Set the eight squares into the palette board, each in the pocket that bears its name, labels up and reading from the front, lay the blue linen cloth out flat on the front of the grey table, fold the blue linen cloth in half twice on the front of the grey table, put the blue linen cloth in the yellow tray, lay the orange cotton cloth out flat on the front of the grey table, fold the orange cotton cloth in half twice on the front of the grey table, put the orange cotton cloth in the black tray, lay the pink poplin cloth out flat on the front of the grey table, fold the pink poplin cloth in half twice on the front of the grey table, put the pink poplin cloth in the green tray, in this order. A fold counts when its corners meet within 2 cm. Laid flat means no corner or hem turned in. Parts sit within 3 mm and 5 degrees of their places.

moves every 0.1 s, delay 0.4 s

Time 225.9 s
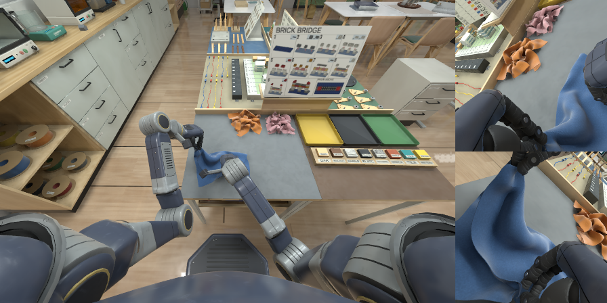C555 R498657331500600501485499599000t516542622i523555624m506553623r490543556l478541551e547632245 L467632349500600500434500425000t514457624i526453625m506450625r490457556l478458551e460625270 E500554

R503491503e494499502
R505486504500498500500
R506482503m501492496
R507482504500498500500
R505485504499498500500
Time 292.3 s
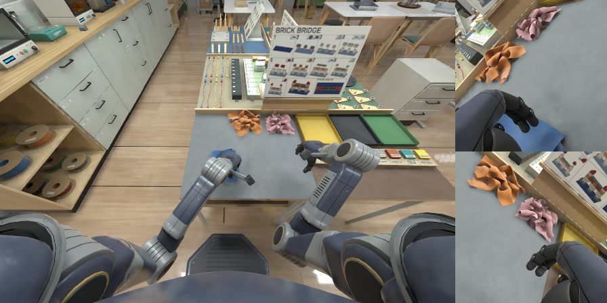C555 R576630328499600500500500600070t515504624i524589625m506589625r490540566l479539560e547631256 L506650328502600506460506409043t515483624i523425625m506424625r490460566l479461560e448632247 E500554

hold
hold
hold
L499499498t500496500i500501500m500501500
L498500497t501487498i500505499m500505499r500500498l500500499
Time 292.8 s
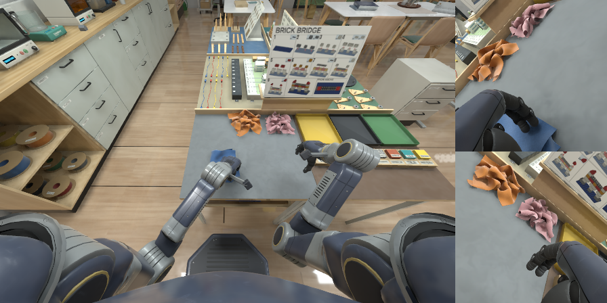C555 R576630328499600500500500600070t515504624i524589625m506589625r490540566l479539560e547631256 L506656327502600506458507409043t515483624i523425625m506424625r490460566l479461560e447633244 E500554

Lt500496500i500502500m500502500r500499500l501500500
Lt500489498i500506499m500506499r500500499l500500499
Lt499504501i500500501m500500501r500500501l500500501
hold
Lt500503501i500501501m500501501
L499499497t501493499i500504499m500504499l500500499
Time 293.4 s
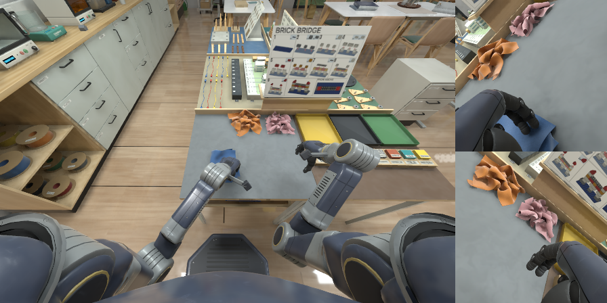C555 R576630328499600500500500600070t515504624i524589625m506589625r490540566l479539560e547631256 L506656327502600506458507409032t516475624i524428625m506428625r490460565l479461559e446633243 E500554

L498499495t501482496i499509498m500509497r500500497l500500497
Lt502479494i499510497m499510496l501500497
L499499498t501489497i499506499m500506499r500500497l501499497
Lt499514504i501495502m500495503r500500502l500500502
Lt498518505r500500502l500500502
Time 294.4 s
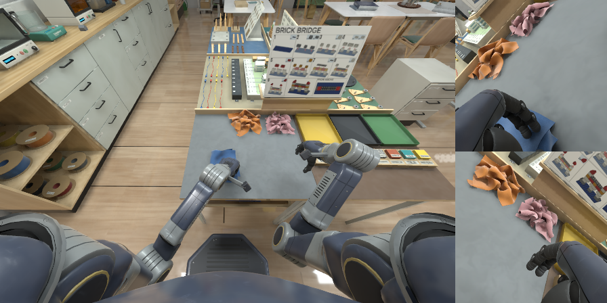C555 R576630328499600500500500600070t515504624i524589625m506589625r490540566l479539560e547631256 L505656326502600506458507409024t515472624i524433626m506433626r490460565l479461558e446633242 E500554

hold
L500494498
L500488498
L500483502
L500481507501500499500
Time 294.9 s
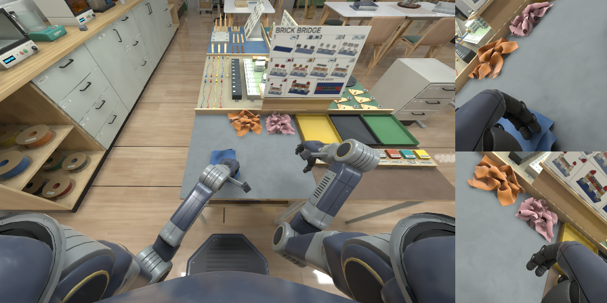C555 R576630328499600500500500600070t515504624i524589625m506589625r490540566l479539560e547631256 L505656325502600506458507409020t515471624i523436625m506436625r490460566l479461559e446633241 E500554

L501486516504498498500
L502493523506497498500
L504497526507497498500
L505498527507497497500
L505498527507497497500
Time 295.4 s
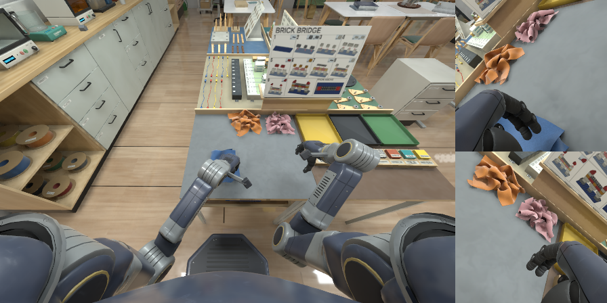C555 R576630328499600500500500600070t515504624i524589625m506589625r490540566l479539560e547631256 L505649327503600508459509409020t515471624i523436625m506436625r490460566l479461559e447633245 E500554

L504498527507497497500
L504498526506496497500
L503497526506496498500
L502497524507497498500
L501498520506498498500
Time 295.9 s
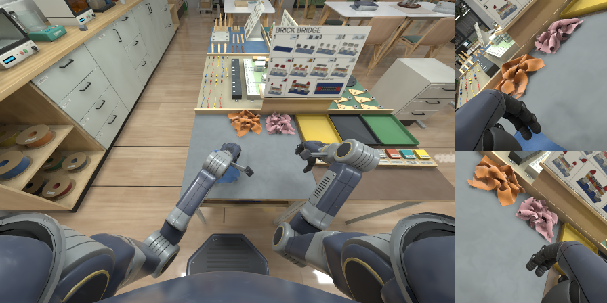C555 R576630328499600500500500600070t515504624i524589625m506589625r490540566l479539560e547631256 L508647343507598520465521409020t515471624i523436625m506436625r490460566l479461559e449632251 E500554

L501499515504498498500
L501500510503499499500
hold
hold
hold
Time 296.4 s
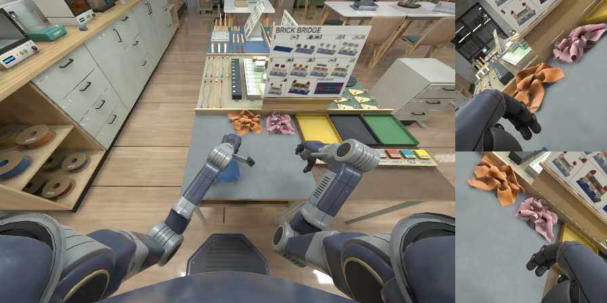C555 R576630328499600500500500600070t515504624i524589625m506589625r490540566l479539560e547631256 L510647356509595531471532410020t515471624i523436625m506436625r490460566l479461559e452631257 E500554

L499501499
L500504499
L500507498
L501510497
L501511497
L500512497
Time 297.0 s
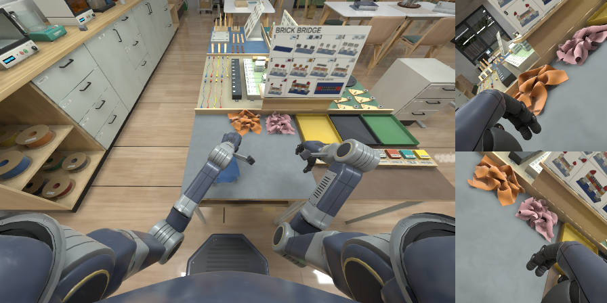C555 R576630328499600500500500600070t515504624i524589625m506589625r490540566l479539560e547631256 L510647358510594533472534410020t515471624i523436625m506436625r490460566l479461559e452630258 E500554

L500511497
L500510498
L500507498
L499504498
L499502499
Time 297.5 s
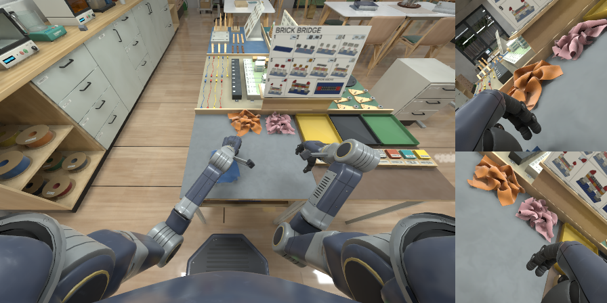C555 R576630328499600500500500600070t515504624i524589625m506589625r490540566l479539560e547631256 L511652358510594533472534410020t515471624i523436625m506436625r490460566l479461559e452631256 E500554

Lt500501501
hold
Lt500502501
hold
Lt499503501
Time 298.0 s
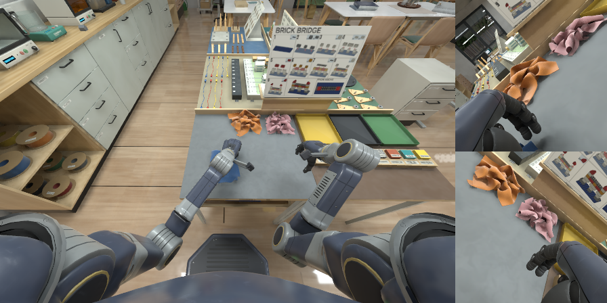C555 R576630328499600500500500600070t515504624i524589625m506589625r490540566l479539560e547631256 L511656357510594533472534410019t515470624i523436625m506436625r490460566l479461559e451631255 E500554

Lt499504501
L499501501
L498501502
L497502503t500504500
L497502504
L498502504
L499502505
L499502505t499503501
L498502504
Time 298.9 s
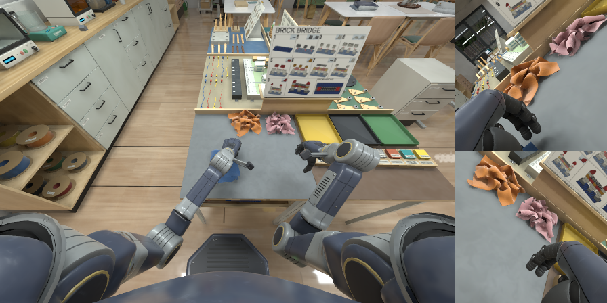C555 R576630328499600500500500600070t515504624i524589625m506589625r490540566l479539560e547631256 L510655358510594533472534410020t515470624i523436625m506436625r490460566l479461559e451631256 E500554

L498502504
L498503503
L499503502
hold
Lt499502501
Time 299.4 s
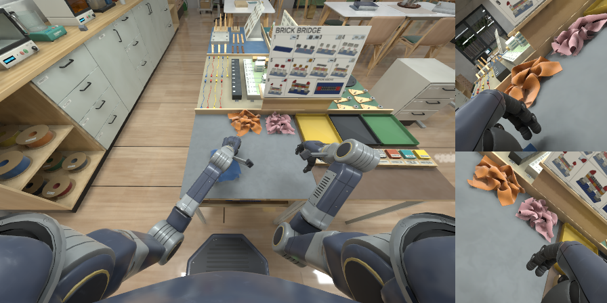C555 R576630328499600500500500600070t515504624i524589625m506589625r490540566l479539560e547631256 L510655361510594533472534410021t515471624i523436625m506436625r490460566l479461559e452630258 E500554

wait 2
Lt500503500
L499502499t500507500i500497500m500496500
L499498498t500510500i500494500m500494500
L498492498t500511500
L498484496t500508500
L498478493500499499500t500501500
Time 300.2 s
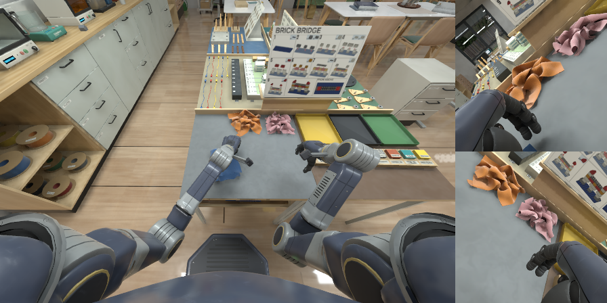C554 R576630328499600500500500600070t515504624i524589625m506589625r490540566l479539560e547631256 L510655362510594533472534410020t515471625i523436625m506436625r490460566l479461559e452630259 E500554

L499483485501495500500t500497500
L500490478501492500500t500496500
L500494473501490500500
L499497472502489500500t500498500
L499499470502490500500
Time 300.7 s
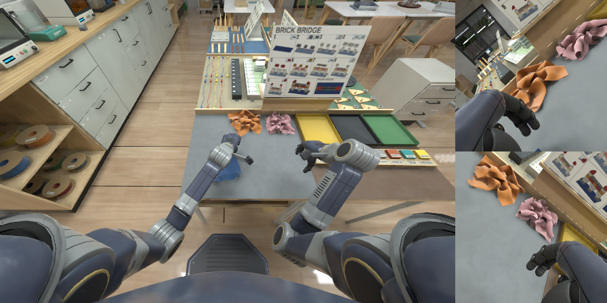C555 R576630328499600500500500600070t515504624i524589625m506589625r490540566l479539560e547631256 L509649360510594533472534410036t514481624i523430625m506430625r490460566l479461559e452630258 E500554

L500500468501490500500
L500499468501490500500
L500499470501490500500
L499499474501490500500
L499500478501492500500
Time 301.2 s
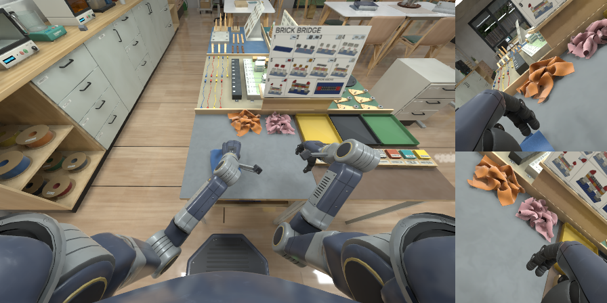C555 R576630328499600500500500600070t515504624i524589625m506589625r490540566l479539560e547631256 L509646346504593537489537408032t515477624i523430625m506430625r490460566l479461559e450632250 E500554

L499500483500494500500
L500499489500496500500
L500499495
hold
hold
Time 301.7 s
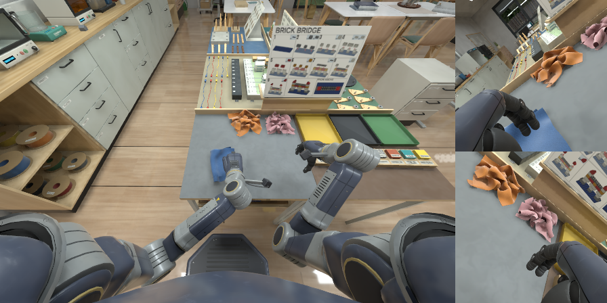C555 R576630328499600500500500600070t515504624i524589625m506589625r490540566l479539560e547631256 L508646332498592539506539408032t515477624i523430625m506430625r490460566l479461559e448633245 E500554

L500500500497500500500t500507500i500493500m500493500
L500501502494500500500
L500504504491499499500
L500507505489499499500
L500507505487499499500
